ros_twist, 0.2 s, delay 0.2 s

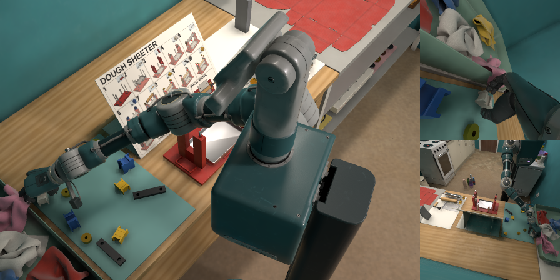R 699 40 37, 34 -15 -93, 69 71 14, 41, tips 15 19 125, 23 74 126, 7 75 125, -10 40 67, -21 39 60. Base. Camera -39 460 1220, 25 -55 -80, -91 -41 0

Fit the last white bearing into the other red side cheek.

twist: {linear: {x: 0.003, y: 0.001, z: -0.011}, angular: {x: 0.00, y: 0.00, z: 0.00}}
gripper: {position: 0.041}
thumb: {thumb_x: 0.000, thumb_y: 0.000, thumb_z: 0.000}
index: {index_x: 0.000, index_y: 0.000, index_z: 0.000}
middle: {middle_x: 0.000, middle_y: 0.000, middle_z: 0.000}
ring: {ring_x: 0.000, ring_y: 0.000, ring_z: 0.000}
little: {little_x: 0.000, little_y: 0.000, little_z: 0.000}
cmd_vel: {linear: {x: 0.000, y: 0.000}, angular: {z: 0.00}}
